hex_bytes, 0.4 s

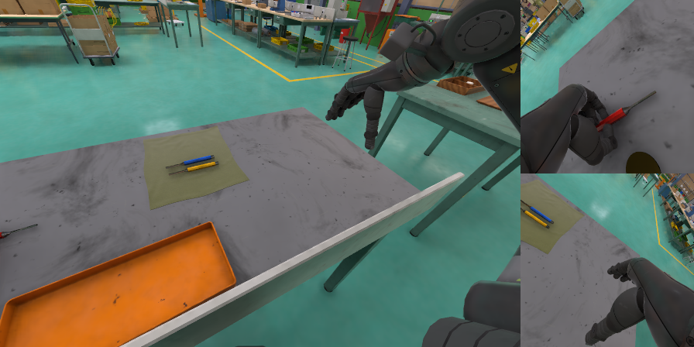R 198 205 368, 0 100 0, -39 0 92, 96, tips 15 -12 123, 21 106 124, 4 106 125, -13 107 122, -28 104 102. L -560 432 203, 0 100 0, 48 0 -87, 1, tips 18 -34 105, 18 -57 107, 6 -43 71, -10 -40 64, -21 -39 57. Base. Camera 428, 4 69 73, 100 -6 0

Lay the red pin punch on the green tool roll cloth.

8008008008008008000008008008008008008008008008008008008008008008008007F876F800800800FFA8037E27FE80081E7F78027FE7CB8028027CC80A7F27E1800800800
